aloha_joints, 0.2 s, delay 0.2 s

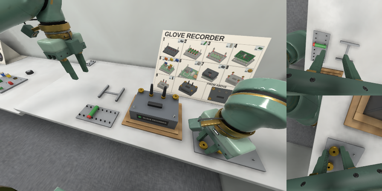R joints 133 41 -111 135 -105 88 -56, 398 -144 847, 0 0 -100, 87 50 0, 31. L joints 136 66 -92 108 162 -139 8, 479 342 992, 0 0 -100, 100 0 0, 45. Torso joints 154. Base. Camera 235 22 1186, 68 19 -70, 27 -96 0
[2.382, 1.149, -1.611, 1.890, 2.830, -2.426, 0.147, 0.41, 2.330, 0.707, -1.932, 2.356, -1.825, 1.538, -0.984, 0.28, 0.154, 0.000, 0.000, 0.000]

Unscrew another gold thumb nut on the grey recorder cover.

[2.382, 1.149, -1.611, 1.890, 2.830, -2.426, 0.147, 0.41, 2.339, 0.710, -1.927, 2.355, -1.816, 1.545, -0.991, 0.34, 0.154, 0.000, 0.000, 0.000]
